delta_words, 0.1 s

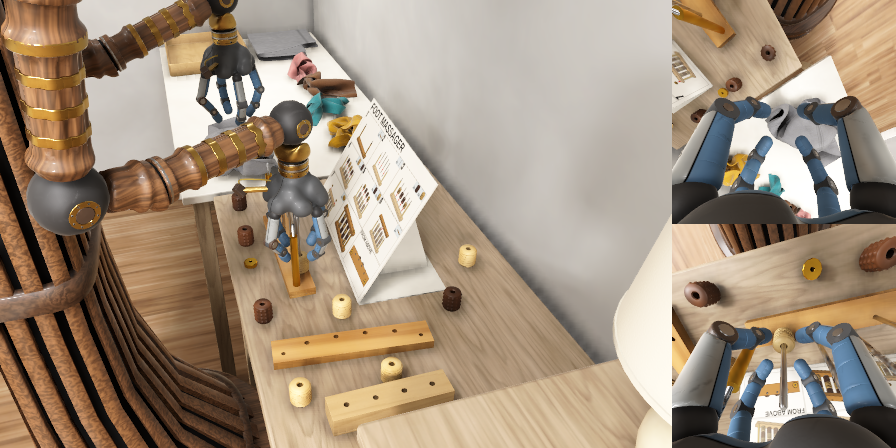R -90 755 1030, 0 100 0, 66 0 75, 54, tips 0 -37 178, 36 0 179, 0 36 179, -37 0 179. L -267 622 1416, 0 100 0, -88 0 -47, 59, tips 0 39 179, 39 0 179, 0 -39 179, -39 0 179. Base. Camera 836, -1 56 83, 100 2 0

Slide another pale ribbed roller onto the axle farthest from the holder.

R up 44 near 1 tipaway 0 open 4t500498500i503500500m500503500r497500500 L right 0 open 1t500500501i500500500m500500499r500500499 B500500500
